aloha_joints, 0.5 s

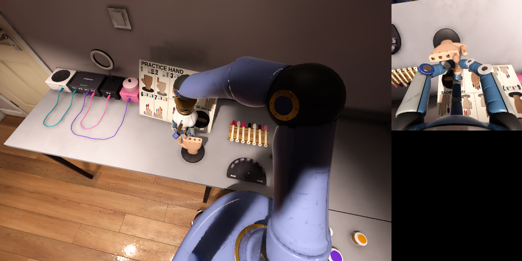R joints -39 35 29 101 -18 47 0, 283 427 202, -3 6 -100, 25 97 5, 9, tips 0 -13 146, 11 6 146, -11 6 146. Torso joints 597. Base. Head 33 59. Camera -3 188 825, 43 28 -86, 54 -84 0
[-0.684, 0.609, 0.502, 1.755, -0.310, 0.820, -0.004, 0.07, 0.000, -0.013, 0.146, 0.011, 0.006, 0.146, -0.011, 0.006, 0.146, 0.597, 0.000, 0.000, 0.000, 0.576, 1.032]

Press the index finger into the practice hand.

[-0.688, 0.616, 0.498, 1.756, -0.314, 0.812, -0.001, 0.00, 0.001, -0.002, 0.140, -0.006, -0.005, 0.135, 0.002, 0.000, 0.138, 0.597, 0.000, 0.000, 0.000, 0.576, 1.032]
